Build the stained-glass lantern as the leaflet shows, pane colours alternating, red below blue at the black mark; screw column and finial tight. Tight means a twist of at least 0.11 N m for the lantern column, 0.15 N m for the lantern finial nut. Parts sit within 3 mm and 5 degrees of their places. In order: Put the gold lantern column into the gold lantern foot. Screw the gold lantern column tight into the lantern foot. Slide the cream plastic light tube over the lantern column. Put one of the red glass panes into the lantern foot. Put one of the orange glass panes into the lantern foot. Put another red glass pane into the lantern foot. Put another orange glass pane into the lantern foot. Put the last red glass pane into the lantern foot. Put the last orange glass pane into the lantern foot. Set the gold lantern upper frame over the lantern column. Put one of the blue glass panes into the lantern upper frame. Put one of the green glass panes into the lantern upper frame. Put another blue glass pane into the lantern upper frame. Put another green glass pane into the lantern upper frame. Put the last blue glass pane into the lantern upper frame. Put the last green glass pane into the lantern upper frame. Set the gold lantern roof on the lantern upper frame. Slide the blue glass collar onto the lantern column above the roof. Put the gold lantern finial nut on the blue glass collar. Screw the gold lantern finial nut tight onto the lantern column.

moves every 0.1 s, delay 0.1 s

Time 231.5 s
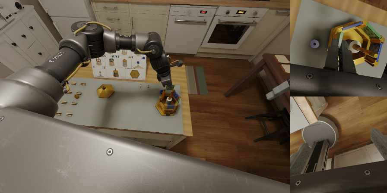C559 R617583295500600500597500474110e638489240 L541644354541591499500500400004e454566349 E515559

L500505500
hold
hold
hold
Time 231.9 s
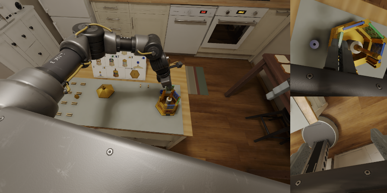C559 R617583295500600500597500474110e638489240 L541646354541591500500500400004e454567349 E515559

L500509499
L500519499
L500525499
L500523500
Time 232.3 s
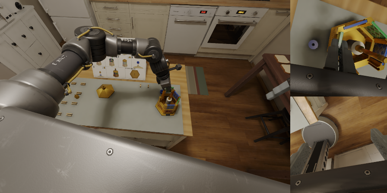C559 R617583295500600500597500474110e638489240 L541652354541591500500500400004e455571348 E515559

L499517500
L500509500
L500503500
L500501500500500500515
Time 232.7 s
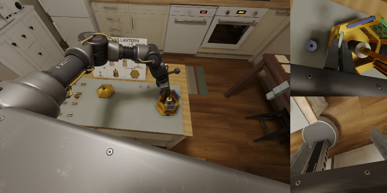C559 R617583295500600500597500474110e638489240 L541657354541591499500500400004e455574347 E515559

L500500500500500500511
hold
hold
hold
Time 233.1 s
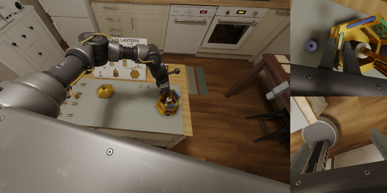C559 R617583295500600500597500474110e638489240 L541657354541591499500500400015e455574347 E515559

hold
hold
L499490500
L498479500500499500500
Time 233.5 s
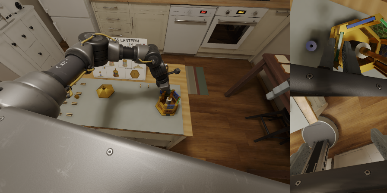C559 R617583295500600500597500474110e638489240 L541655354541591500500500400015e455573347 E515559

L490470500500495500500
L478469500500490499507
L463473501500485499500
L450480501500482499500e451487503
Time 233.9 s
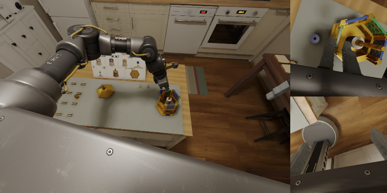C559 R617583295500600500597500474110e637489240 L533644354541591505513500401022e444567349 E515559

L443487501500480499500
L442493501500479499500
L442496501500478499500
L442497501500477499500
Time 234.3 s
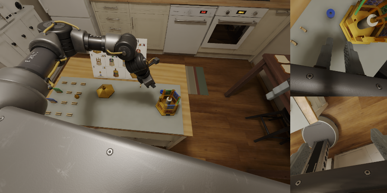C559 R617583295500600500597500474110e638489240 L509640355540590518542500409022e422565348 E515559

L441499501500475500500
L441501501501474500500
L441502501501473500500
L440503501501473499500e463495483
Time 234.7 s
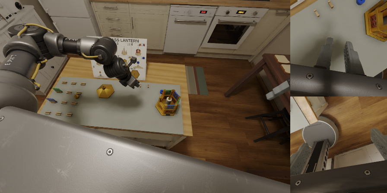C559 R617583295500600500597500474110e638489240 L485640355531589532572500431022e404564342 E515559

L441503501501472499500
L439504501501471500500
L439504500501470500500
L439505500501470500500
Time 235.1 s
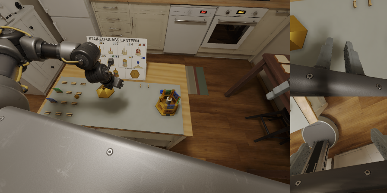C559 R617583295500600500597500474110e638489240 L460641356517589543594500465022e390562335 E515559

L440506500501470500500
L439507500502470501500e480492487
L439507499502470501500e482488488
L439507499501470501500e484485489
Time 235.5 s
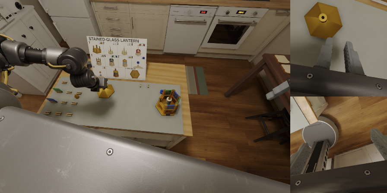C559 R617583295500600500597500474110e638490240 L435644356497587548600499508022e380560328 E515559

L439508498501471501500e483488487
L438508498501471501500e482493483
L439508498501471501500e483497482
L439509497501471501500
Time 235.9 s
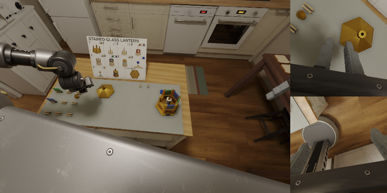C559 R617583295500600500597500474110e638489240 L409647355476587544588500548022e372556321 E515559

L440509497501472501500
L440510496501473502500
L441510496501474502500
L442511496501475501500
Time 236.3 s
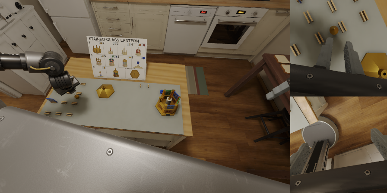C559 R617583295500600500597500474110e638489240 L385652354460586533563500578022e365557313 E515559

L441512496501475501500
L442513496501477501500
L443514496500478502500
L445516496500480502500
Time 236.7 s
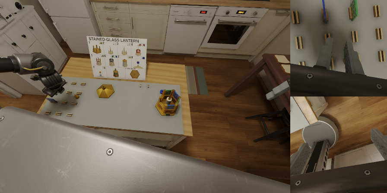C559 R617583295500600500597500474110e638489240 L357658352449585515529500596022e362558307 E515559

L450518496501482501500
L457518497501486501500
L471516498500490501500
L485513499500494500500
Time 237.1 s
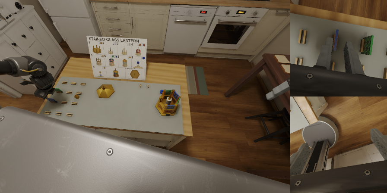C559 R617583295500600500597500474110e638489240 L342665351446584506511500599022e362562308 E515559

L495507500
hold
hold
hold
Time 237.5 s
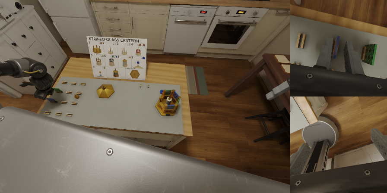C559 R617583295500600500597500474110e638489240 L341667351446584505510500600022e363562308 E515559

L500500500
L500505500
L501513500
L502519499
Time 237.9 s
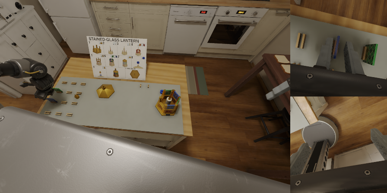C559 R617583295500600500597500474110e638489240 L341669351446584505510500599022e364564309 E515559

L501521500e510509512
L500518500e508508509
L501511501
L500505499
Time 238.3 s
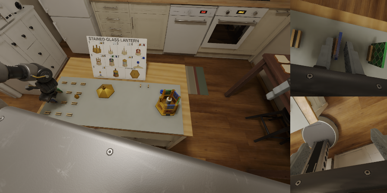C559 R617583295500600500597500474110e638489240 L341676351446584505510500600022e367567312 E515559

L500502499
hold
hold
L500500500500499500478
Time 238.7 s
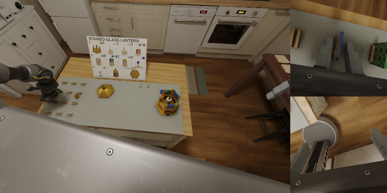C559 R617583295500600500597500474110e638489240 L341677351446584505510500600022e367567312 E515559

hold
hold
hold
hold
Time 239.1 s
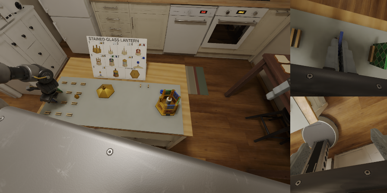C559 R617583295500600500597500474110e638489240 L341677351446584505509500600004e367568313 E515559

hold
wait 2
L500490500
L502480500500501500500
L510474502500503500500
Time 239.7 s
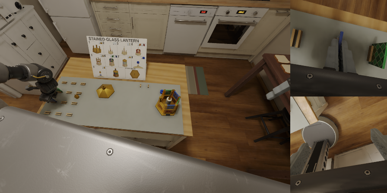C559 R617583295500600500597500474110e638489240 L341673350446584505510500600004e365565311 E515559

L521473504500506500500
L536474506500509501500
L546477506500512501500
L552481507500514500500
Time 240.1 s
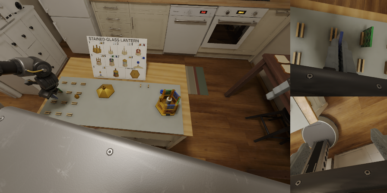C559 R617583295500600500597500474110e638489240 L355662353447584512522499598004e364561310 E515559

L554483506499514500500e511496516
L556485505499515500500e515496521
L556486505500516500500
L556487504500517500500e521497525
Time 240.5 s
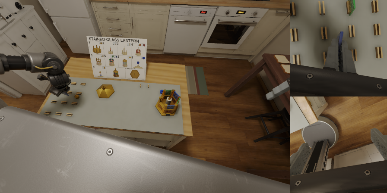C559 R617583295500600500597500474110e638489240 L377656355451584523543500590004e369560317 E515559

L557488503500518500500e529490532
L558488503500519500500e534487535
L558488502499519500500e539485536
L558489501499519500500e546484536
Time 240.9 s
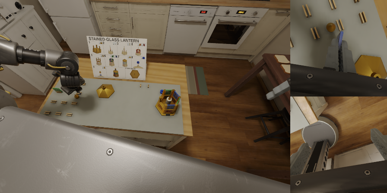C559 R617583295500600500597500474110e638489240 L404650356460584537568500574004e382555330 E515559

L557490501500520500500e550482535
L557490500500520500500e555482534
L559490499500520500500e559485530
L559491498499520500500e560484524
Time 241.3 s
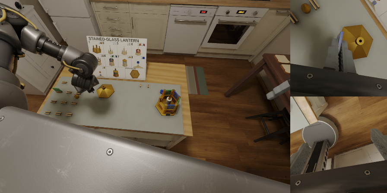C559 R617583295500600500597500474110e638490240 L428646356472584547586500551004e405548344 E515559

L558492498499520500500e557488519
L558492497500520500500e553492513
L559492497500521500500e554492510
L558492496500521500500e554487506
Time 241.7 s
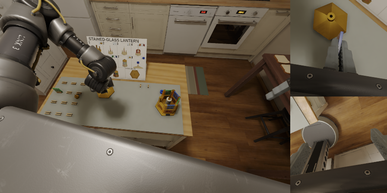C559 R617583295500600500597500474110e638489240 L449643355485584552596500528004e428544350 E515559

L559493495500520500500e549490503
L559493495500520499500e540494501
L559494494500519499500
L559494494500519499500
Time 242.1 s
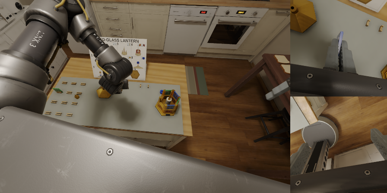C559 R617584295500600500597500474110e638490241 L473641352500584554600500500004e447541351 E515559

L558495494500518500500
L557495493500517500500
L558496492500517500500e527498495
L559497492500516499500
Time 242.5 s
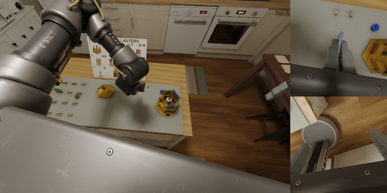C559 R617583295500600500597500474110e638490240 L498639349513584553597501475004e459540349 E515559

L559498493500515499500e522508496
L557499494500514499500
L553502496500513500500
L543506501500510500500
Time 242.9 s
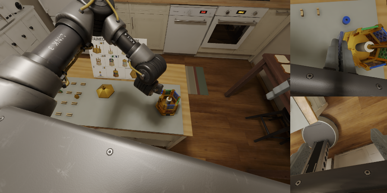C559 R617583295500600500597500474110e638489240 L522638347524584549590500456004e469543347 E515559

L531509505500507499500
L517511504
L505511502500501499500
L498508500
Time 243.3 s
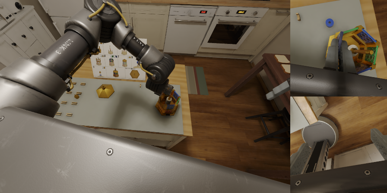C559 R617583295500600500597500474110e638489240 L530642348527584547586500450004e471548346 E515559

hold
L499500500
hold
hold
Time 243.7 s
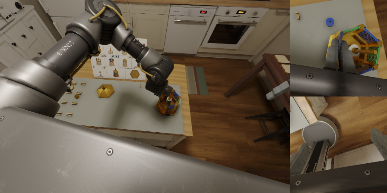C559 R617583295500600500597500474110e638489240 L530643348527584547587500450004e470549346 E515559

hold
L500501500
L500503500
L500505499
L500505499
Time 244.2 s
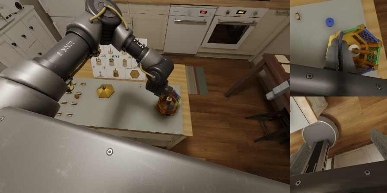C559 R617583295500600500597500474110e638489240 L530644348527584547587500450004e471550346 E515559

L500506500
L500505500
hold
hold
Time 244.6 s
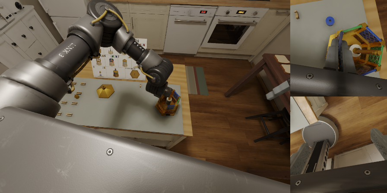C559 R617583295500600500597500474110e638489240 L530646348527584547587500450004e471551346 E515559

hold
L500509500
L500518500
L500524500
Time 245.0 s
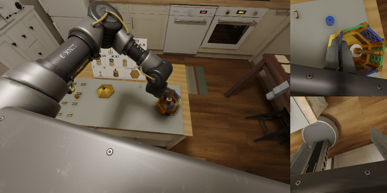C559 R617583295500600500597500474110e638489240 L530650348527584547587500450004e471555346 E515559

L500524500
L500518499
L499509499
L500503500e502500499
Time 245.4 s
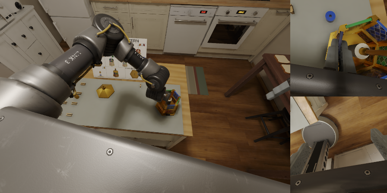C559 R617583295500600500597500474110e638489240 L530657348527584547587500450004e470561346 E515559

L500501500500500500514
L500500500500500500511
hold
hold
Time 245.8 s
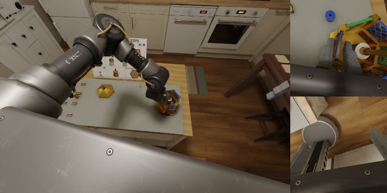C559 R617583295500600500597500474110e638489240 L530657348527584547587500450015e471560346 E515559

hold
hold
L500489500
L498479500
L490475501500498501500
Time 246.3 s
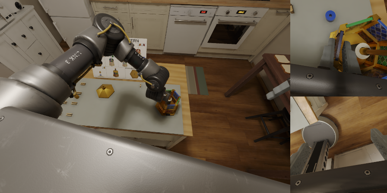C559 R617583295500600500597500474110e638489240 L530655348528584547587500450015e470557346 E515559

L478478503499494501500
L463482506499491500500
L450486508499488500507e473483507
L441492509499486501500e471486508
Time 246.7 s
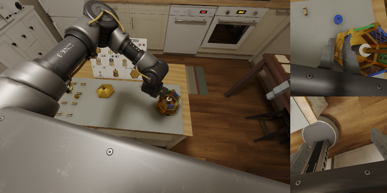C559 R617583295500600500597500474110e637489240 L519646350523584548591500458015e462550349 E515559

L440495509499485501500e470489507
L440497509499484501500
L440498508499483501500
L439500508498482501500
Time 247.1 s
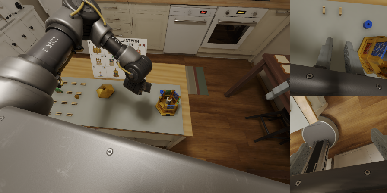C559 R617583295500600500597500474110e638490240 L494644354511585551598500479022e448547351 E515559

L438500509498481500500
L438501509499480500500e461495499
L439502508499480501500e462494496
L439502507498480501500e457497495
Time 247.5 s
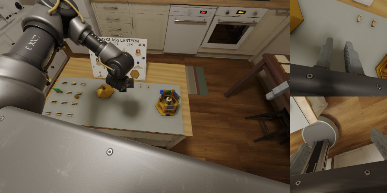C559 R617583295500600500597500474110e638489240 L469644357498586550600499506022e431545350 E515559

L440502507498480500500e452497492
L440504507499479500500
L440504507499479500500
L440505507498479499500
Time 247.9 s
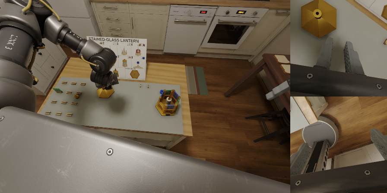C559 R617583295500600500597500474110e638490240 L444646360483587545594500535022e411545346 E515559

L441504507498479499500e446509478
L440505506499479499500e449509475
L439506506499479500500
L441506507499480499500e460506474
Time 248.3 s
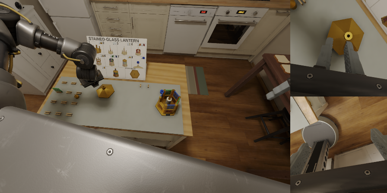C559 R617583295500600500597500474110e638490240 L416648364471589535576500564022e390547336 E515559

L442506506499480499500e462510473
L441506506499480499500
L442507506499480499500
L443509506500481499500e478511478
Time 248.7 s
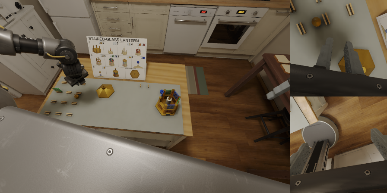C559 R617583295500600500597500474110e638489240 L395650366464590525558500582022e376550325 E515559

L443509506500482499500
L442510505499483499500
L443511506500484499500
L444513506500484499500
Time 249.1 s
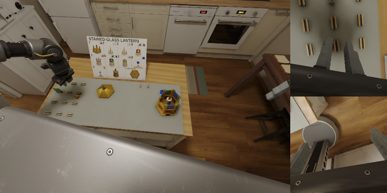C559 R617583295500600500597500474110e638490240 L371655369461591514535500594022e370554319 E515559

L445515507500485500500
L450518507500487500500
L457519506501490500500
L473517504501493500500
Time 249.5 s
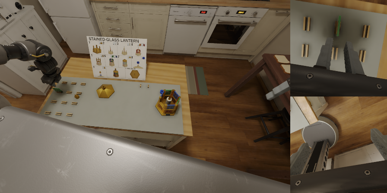C559 R617583295500600500597500474110e638489240 L349662371460591506515500599022e372560321 E515559

L486514502500496500500
L496508501
L499503500
hold
